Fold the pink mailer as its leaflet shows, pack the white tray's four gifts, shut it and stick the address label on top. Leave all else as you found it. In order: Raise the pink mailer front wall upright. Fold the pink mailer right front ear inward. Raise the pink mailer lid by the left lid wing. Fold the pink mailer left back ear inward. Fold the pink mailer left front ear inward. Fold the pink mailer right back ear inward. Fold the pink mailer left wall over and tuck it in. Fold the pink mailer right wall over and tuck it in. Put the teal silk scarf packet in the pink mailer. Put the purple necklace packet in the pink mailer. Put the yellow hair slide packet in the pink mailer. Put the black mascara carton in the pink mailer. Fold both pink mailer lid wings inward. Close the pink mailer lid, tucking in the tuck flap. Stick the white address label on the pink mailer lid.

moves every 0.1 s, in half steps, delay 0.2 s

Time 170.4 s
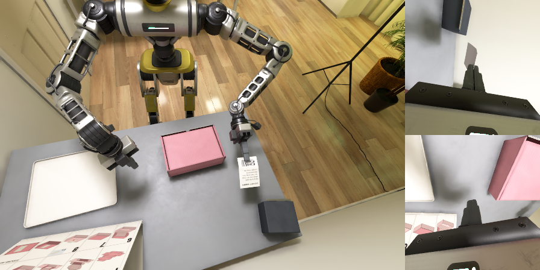C562 R450668303528596491577483562000e387629361 L549660311514517402502401483000e589623412

L417508560501492502500
R512502505500498500500 L417510560500492500500e465542460
R543506514500494500500 L417510557500492500500e457544453
R569510523500492500500 L417508557500492500500
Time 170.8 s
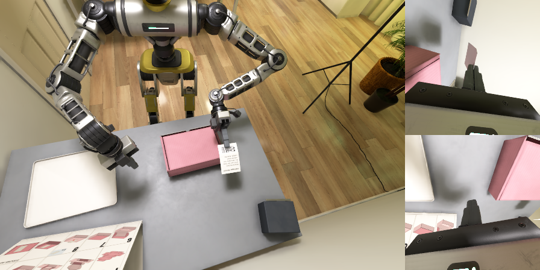C562 R451668303528596491577483562000e388630361 L531662325520518404504402482000e583631406

R578510527500490500500 L418508559502492499500
R578510527500490500500 L420510553503492501500
R577510525500490500500 L421514536501494502500
R576512523500490500500 L427520517500496500500e425558478
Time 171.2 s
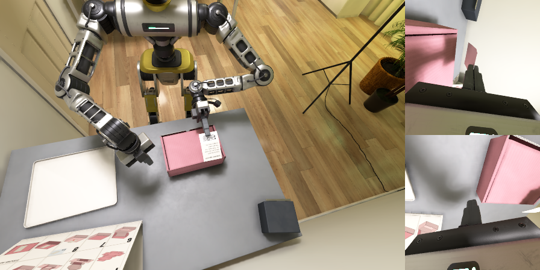C562 R467671309528596494572483568000e397631359 L513664337526520405505402481000e570643397

R576512523499490498500 L433526499e430560499
R574510524499490498500 L444530491e443556514
R573510527500490500500 L465534495e463544524
R573510527500490500500 L482536501e480532525
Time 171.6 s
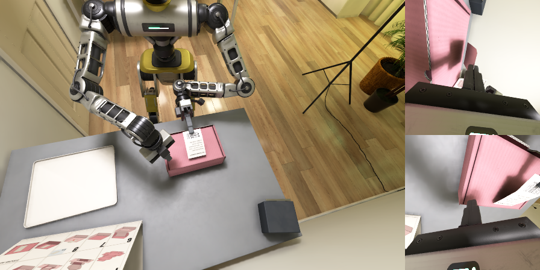C562 R484673314529596496566483573000e409632358 L498669338528520406505402481000e555656395

R570512525500492500500 L492538507
R558516520500494500500 L497534506
R537526511 L498518504
R519532505
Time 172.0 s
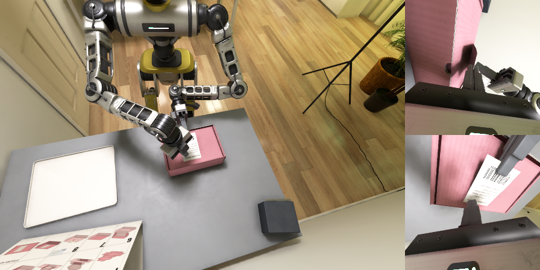C562 R499676320529596498562483577000e422632359 L496677339527520406505402481000e552661400

R508528502499500498500 L500500500
R501518502
R497510499
hold
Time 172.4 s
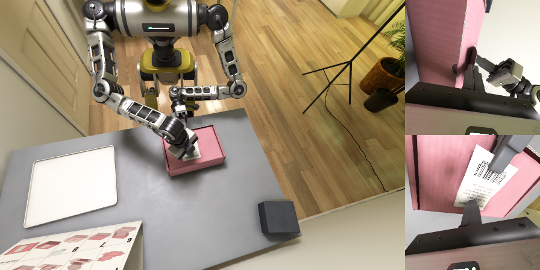C562 R501681321530595497561483577000e424634360 L496678339527520406505402481000e552661400

hold
L500500500500500500514
L500500500500500500510
hold
hold
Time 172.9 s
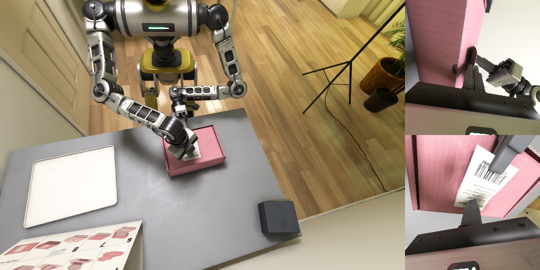C562 R501681321530595497561483577000e424634360 L496677339527520406505402481014e552661400

hold
hold
L503500505
L509500520
L524500534e523508535
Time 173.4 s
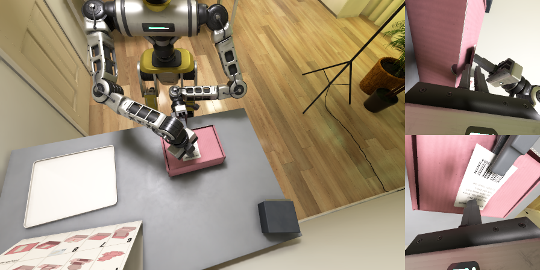C562 R501681321530595497561483577000e424634360 L496677339527520406505402481010e552661400

L549496537e547500549
R497504502 L570488529500498500513
R494492510 L582478518
R489486525 L588468505500500500522
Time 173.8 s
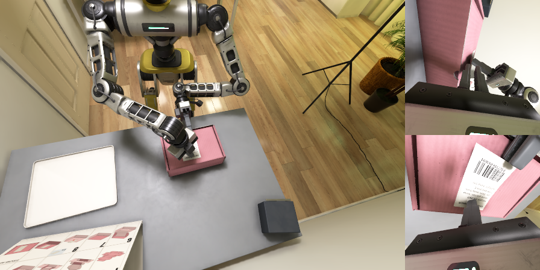C562 R501681321530595497561483577000e423634360 L503677347527520406505402480011e562660409

R485492546 L590460496
R482508549e463516503 L592456491498500501521e578420531
R491520528 L592456488
R498520508 L578466492
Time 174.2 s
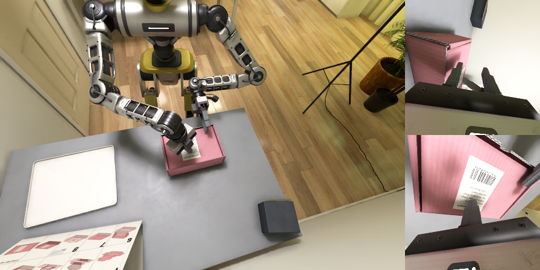C562 R499680328529596497561483577000e417637360 L523669347527520406505402480060e580646417

R501512502 L542482497
hold
hold
R500506504
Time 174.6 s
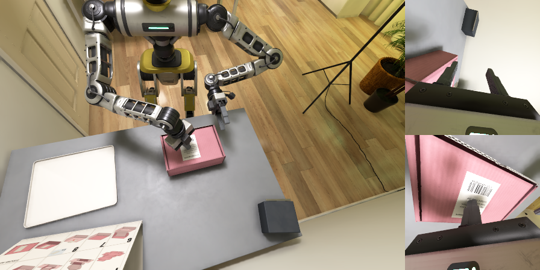C562 R498681330530595497561484577000e416638360 L536663346527520406506402481066e587635422

R497494511
R493488525
R488492544
R487504549
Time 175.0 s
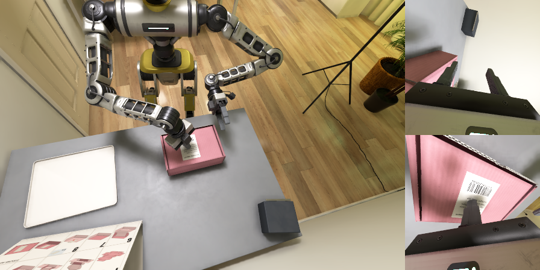C562 R498680332529596497561483577000e415638360 L536663346527520406506402481066e587636422

R492516530
R498520508
R500512500
hold
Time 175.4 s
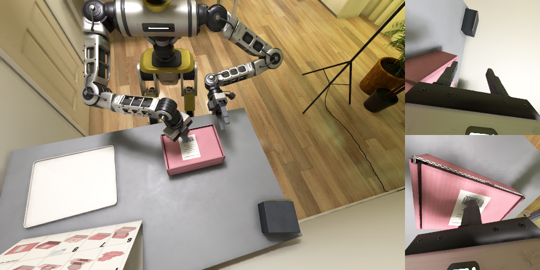C562 R495682339530595497561483577000e411641362 L536663346527520406506402481066e587635422

hold
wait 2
R497484499501500502514
R488456495501500502524
R463440480
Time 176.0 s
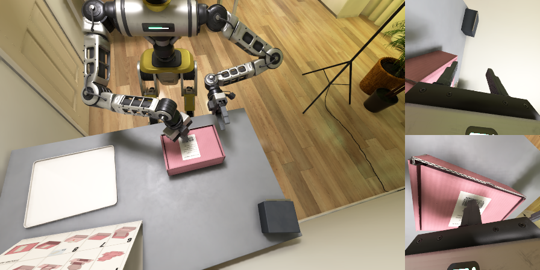C562 R495681339529596497561483577000e411640362 L536663346527520406506402481066e587636422

R435442468500500500521
R425446462
R425448462500498500521
R422446462
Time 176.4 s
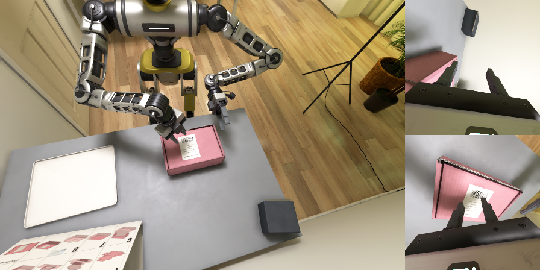C562 R485669334529596497561484577045e402635359 L536663346527520406506402481066e587636422

R427450466
R456470479
R485492495
R500500500
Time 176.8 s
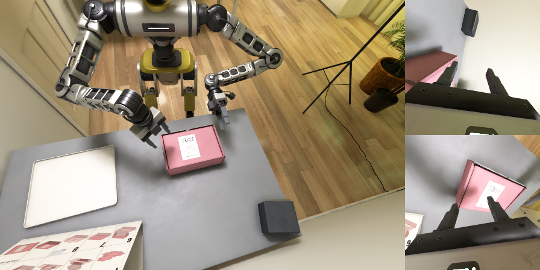C562 R469658327529596497561484578066e392630359 L536663346527520406506402481066e587635422

hold
hold
hold
hold
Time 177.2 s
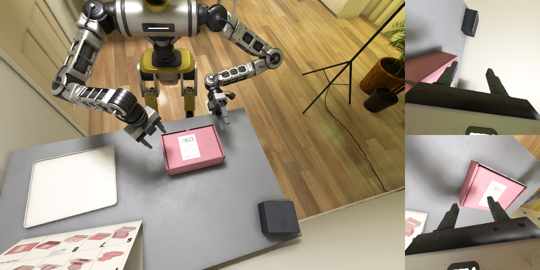C562 R469658326529596497561484578066e392630359 L536663346527520406506402481066e587635422

hold
hold
hold
hold
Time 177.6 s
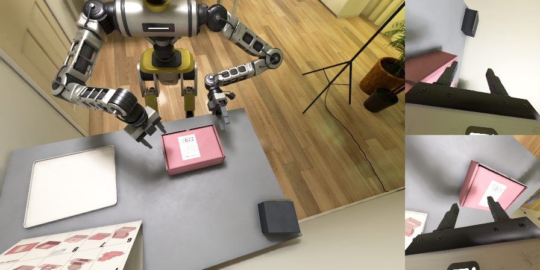C562 R469658326529596497561484578066e392630359 L536663346527520406506402481066e587636422

hold
hold
hold
hold
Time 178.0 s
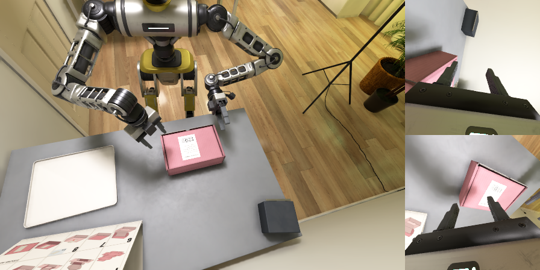C562 R469658326529596497561484578066e392630359 L536663346527520406506402481066e587636422

done
